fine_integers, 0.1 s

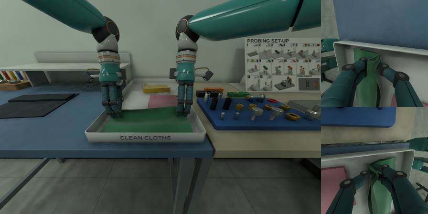R 500 -69 883, -29 4 -95, -96 -1 29, 0, tips 0 -8 146, 12 5 147, -12 5 148. L 499 142 880, -29 -5 -95, 96 1 -29, 0, tips 0 9 147, 12 -7 148, -12 -8 148. Base. Head 0 29. Camera 199 0 1063, 88 0 -48, 0 -100 0
50017,-6883,88276,20791,-20787,-3599,0,0,-823,14633,1151,544,14703,-1152,467,14801,49936,14236,88047,-20685,-20976,3673,0,0,927,14699,1152,-717,14795,-1152,-751,14788,0,0,0,0,4977

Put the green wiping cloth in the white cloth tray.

50200,-6883,88282,20685,-20689,-3766,0,0,996,13687,1152,-759,14069,-1151,-1135,14002,50119,14237,88153,-20578,-20877,3839,0,0,-1014,13742,1152,792,14096,-1151,761,14093,0,14,0,1,4972
